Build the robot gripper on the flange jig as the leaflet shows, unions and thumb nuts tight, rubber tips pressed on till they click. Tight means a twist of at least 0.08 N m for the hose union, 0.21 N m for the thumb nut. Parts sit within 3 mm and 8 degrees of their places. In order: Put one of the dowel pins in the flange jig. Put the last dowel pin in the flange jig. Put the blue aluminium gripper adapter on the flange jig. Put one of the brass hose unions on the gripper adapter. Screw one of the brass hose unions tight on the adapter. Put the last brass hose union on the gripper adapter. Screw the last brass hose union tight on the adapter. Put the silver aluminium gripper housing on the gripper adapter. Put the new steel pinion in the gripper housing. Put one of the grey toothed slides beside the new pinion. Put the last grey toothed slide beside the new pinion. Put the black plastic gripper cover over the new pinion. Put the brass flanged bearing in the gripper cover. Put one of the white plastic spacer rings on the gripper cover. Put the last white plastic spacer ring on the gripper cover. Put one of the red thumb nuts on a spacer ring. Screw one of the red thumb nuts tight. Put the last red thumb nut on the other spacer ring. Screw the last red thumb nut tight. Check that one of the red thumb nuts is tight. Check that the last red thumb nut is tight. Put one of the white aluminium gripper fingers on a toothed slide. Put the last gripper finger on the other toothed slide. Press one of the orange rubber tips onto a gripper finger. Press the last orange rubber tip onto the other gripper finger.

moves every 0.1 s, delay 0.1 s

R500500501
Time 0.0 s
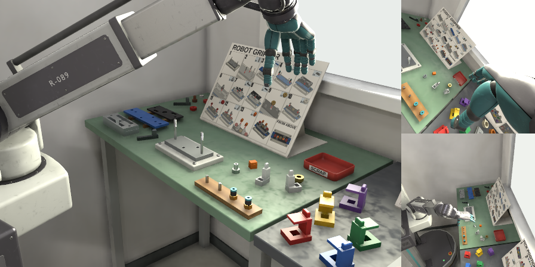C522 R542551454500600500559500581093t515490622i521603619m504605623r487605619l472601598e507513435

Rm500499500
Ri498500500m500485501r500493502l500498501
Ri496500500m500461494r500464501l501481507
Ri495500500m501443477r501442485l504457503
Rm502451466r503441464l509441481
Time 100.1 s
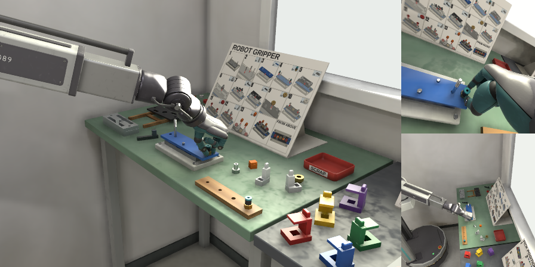C522 R508620512494597521596500528000t508539619i516561622m507533570r492528564l483531556e462564485

R498502504500518500500
R498502505500510500500
R499502504
Rt517525487
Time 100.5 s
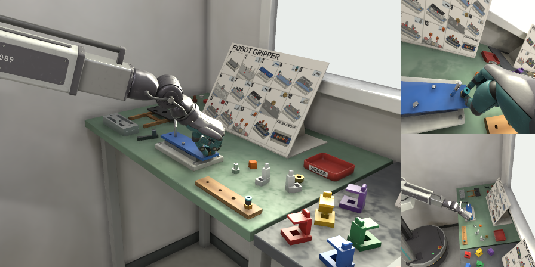C522 R507620512497597522599500512000t508540619i517561622m507533570r492528564l483531556e459564488

hold
R499502505501499500500t511515494i502483495r500500499
R499502505501496500500t502503499i500497499r500500499l500500501
R499503505500488501500t500499500i500501500r499500500l500500499
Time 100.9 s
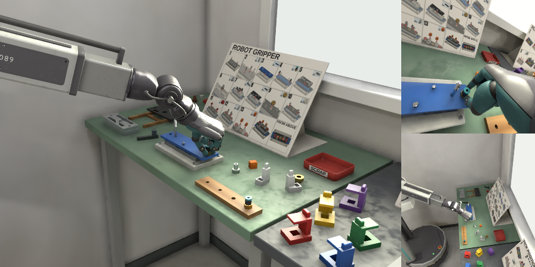C522 R507620512497597523599500514000t507539619i516563622m507533570r492528564l483531556e459565488

R500503505499473501500r500500499l501500500
R502503504500459501500i501499500r500500499l501500500
R503503503501450500500t503499501i501499500r501500500l500500501
R503503503502449500500t503498500i501501500r500501500
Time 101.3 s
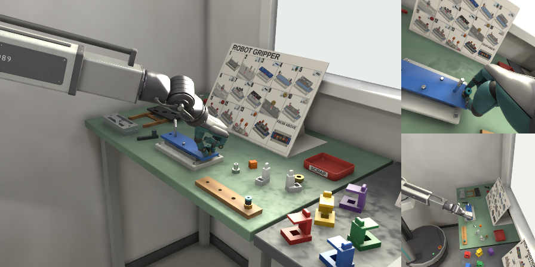C522 R507620513486598516578501563000t507536619i517565623m507533570r493528564l484531556e472565481

R502503503502466500500i500501500r499500500
R502503502501485501500
hold
Ri500499500r500500499
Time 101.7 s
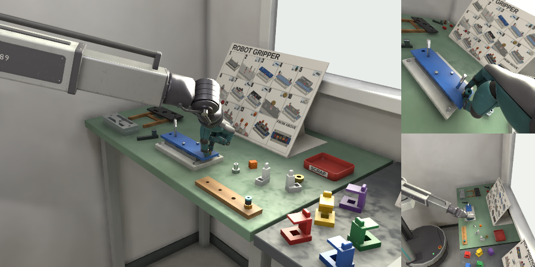C522 R507620513481597512555501583001t510533619i517565623m507533570r492528565l483531556e481565479

R500503501501500500500t506496503i498504501m499504517r499503513l499501514
R501503500i498500500
Rt505495503i499498500
Ri500495499m500501504l500501504
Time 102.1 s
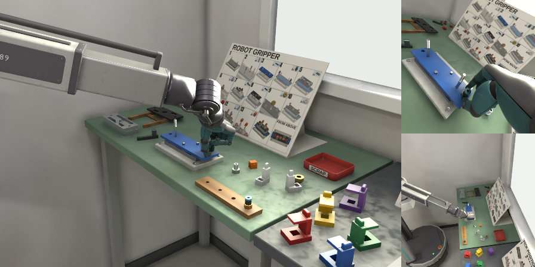C522 R508620513481597513555500583003t512533620i515566623m506536586r491531578l482532569e481565478

R500504501501501500500i501495500
R499504501501508500500i500498500
R498503500500516500500t503502500
R497503500500525500500t504515495i502486496m500499496r501499496l501500498
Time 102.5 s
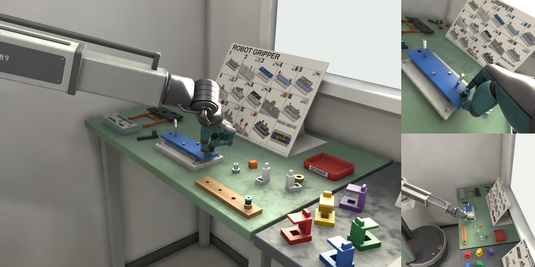C522 R508620512483597516568500573001t512533620i516563622m506536587r491532578l482532570e478565478

R497503501500533500500t506525489i505473490m501498496l502499496
R497503501500537500500t507527487i506470488m501498496r500499496
R497503502500536500500t509526488m500498496r500499496l501499496
R498502502500524500500m500498496r500499496l501499496
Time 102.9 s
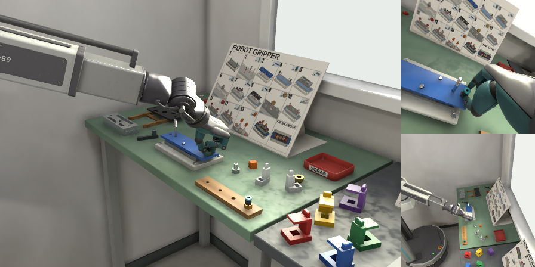C522 R508620512493597522595500532000t507538618i516561622m507534581r492530574l483531565e464565483

Rt512524489m500499496r500499496l501499496
Rt514524489m500499496r500499496l501500496
Rm500499496r500499496l501500497
Rt511519492i504477491
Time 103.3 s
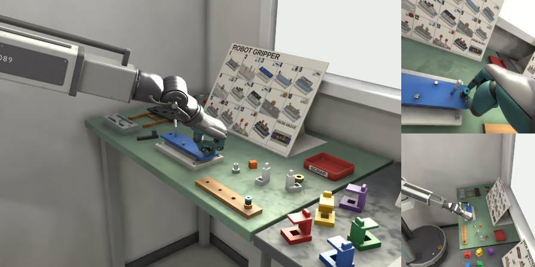C522 R508620512494597522596500528000t508538618i516560622m507533577r492529569l484530560e462565485

Rt504507498i501491498m500500501r500500501l500500501
R498502504t500499500i499500500m500501502r500501502l500500502
Ri499500500
Rt501499500i500500499l500500501
R500501502t502499500i500500499
